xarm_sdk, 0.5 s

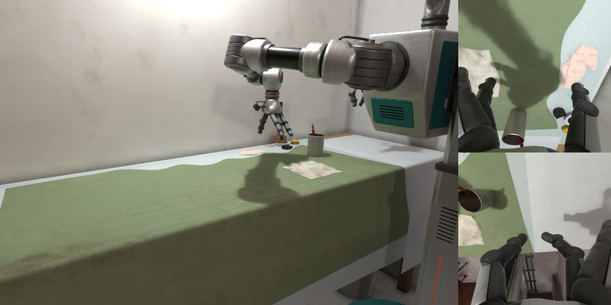R 469 -270 237, 0 0 -100, 0 -100 0, 23, tips 0 -22 145, 23 103 129, 0 19 147, -23 103 129. L 582 144 117, 0 0 -100, 100 -2 0, 126, tips 0 75 145, 23 -102 129, 0 -74 147, -23 -103 129. Base. Camera -470 1015 382, 82 -52 -25, -53 -85 1
right.set_servo_cartesian([469.4, -269.6, 237.0, -179.9, 0.0, 0.2])
right.set_gripper_position(157)
right.move_thumb(0.0, -21.6, 145.0)
right.move_index(23.0, 103.1, 128.7)
right.move_middle(0.0, 19.5, 146.7)
right.move_ring(-23.0, 103.1, 128.7)
left.set_servo_cartesian([582.2, 143.6, 117.4, 180.0, -0.2, 88.7])
left.set_gripper_position(850)
left.move_thumb(0.0, 74.8, 145.4)
left.move_index(23.0, -102.0, 129.4)
left.move_middle(0.0, -74.2, 146.6)
left.move_ring(-23.0, -102.7, 129.1)
base.move(0.0, 0.0, 0.0)

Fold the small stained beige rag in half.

right.set_servo_cartesian([448.3, -245.3, 227.4, -179.8, -0.7, 1.4])
right.move_thumb(0.0, -20.9, 144.4)
right.move_index(23.0, 103.2, 129.0)
right.move_middle(0.0, 19.8, 146.2)
right.move_ring(-23.0, 103.2, 129.0)
left.set_servo_cartesian([555.6, 145.5, 117.2, 179.1, -0.9, 78.8])
left.set_gripper_position(669)
left.move_thumb(0.0, 59.6, 145.3)
left.move_index(23.0, -102.3, 129.0)
left.move_middle(0.0, -55.0, 147.1)
left.move_ring(-23.0, -102.1, 129.0)
base.move(-0.2, 0.0, 0.0)
